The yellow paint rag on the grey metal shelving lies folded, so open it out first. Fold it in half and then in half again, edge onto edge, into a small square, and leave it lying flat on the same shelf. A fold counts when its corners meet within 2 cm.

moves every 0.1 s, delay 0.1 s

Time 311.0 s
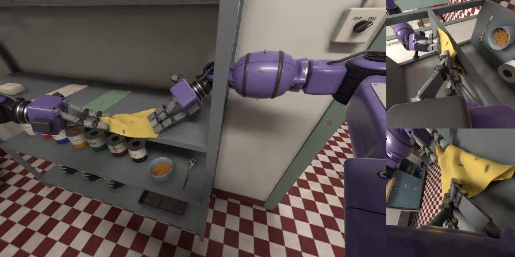C539 R470570349420555474530572562000e593526327 L428567348590536525465593491000e383547249

R500501500 L496499499
L492500497
L488501496
L484502494
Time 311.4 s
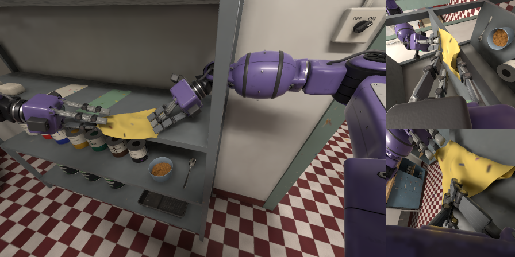C539 R470570349420555474530572562000e593526327 L425567347590536524465593490030e383546249

L482503493
L481503491
L482503490500501500504
L485502490
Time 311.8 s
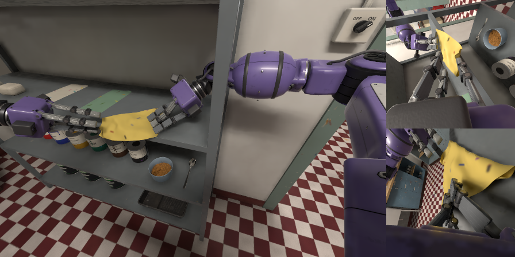C539 R470570349420555474530572562000e593526327 L417568343590536524465593490030e381547246

L490500492
L495500495
L498500498
hold
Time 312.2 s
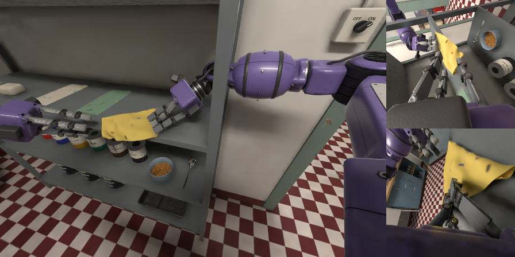C539 R470570349420555474530572562000e593526327 L413568341590536524465593491034e381547245

hold
hold
hold
hold
